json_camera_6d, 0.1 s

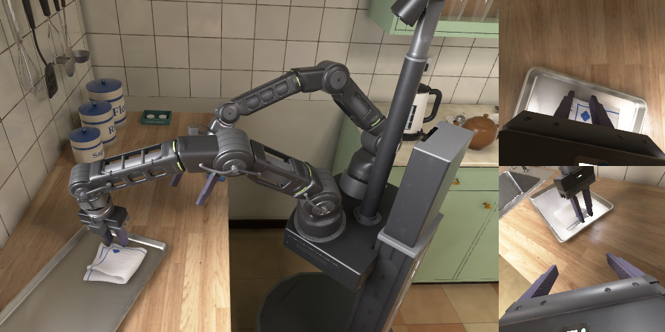R -184 76 1128, -46 88 7, -73 -42 54, 110. L -370 207 1064, 1 66 75, 97 17 -16, 36. Camera 824, 5 -81 -58
{"right": {"position": [-0.184, 0.076, 1.128], "rotation": [-0.508, -0.197, -0.839, -0.727, -0.425, 0.540], "gripper": 0.110}, "left": {"position": [-0.370, 0.207, 1.064], "rotation": [0.230, -0.733, 0.641, 0.973, 0.168, -0.156], "gripper": 0.036}}

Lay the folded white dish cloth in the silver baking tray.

{"right": {"position": [-0.184, 0.076, 1.128], "rotation": [-0.508, -0.196, -0.838, -0.727, -0.424, 0.540], "gripper": 0.110}, "left": {"position": [-0.377, 0.209, 1.068], "rotation": [0.231, -0.733, 0.640, 0.973, 0.170, -0.156], "gripper": 0.036}}
